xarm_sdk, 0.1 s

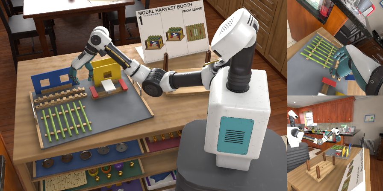R 639 -286 187, -2 3 -100, 84 55 0, 38, tips 15 20 124, 21 73 125, 4 73 125, -12 74 122, -28 76 109. Base. Camera 103 813 1076, 18 -75 -64, -98 -21 -2
arm.set_servo_cartesian([639.4, -285.6, 186.6, -179.9, -2.1, 123.3])
arm.set_gripper_position(335)
arm.move_thumb(15.3, 20.3, 123.8)
arm.move_index(21.1, 72.9, 125.3)
arm.move_middle(4.1, 73.3, 125.0)
arm.move_ring(-12.3, 74.0, 121.6)
arm.move_little(-27.9, 76.2, 109.0)
base.move(0.0, 0.0, 0.0)

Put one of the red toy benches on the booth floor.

arm.set_servo_cartesian([639.2, -306.2, 168.6, -179.9, -2.1, 123.3])
arm.set_gripper_position(337)
arm.move_thumb(15.4, 20.0, 123.8)
arm.move_ring(-12.3, 74.7, 121.6)
arm.move_little(-27.9, 76.5, 109.0)
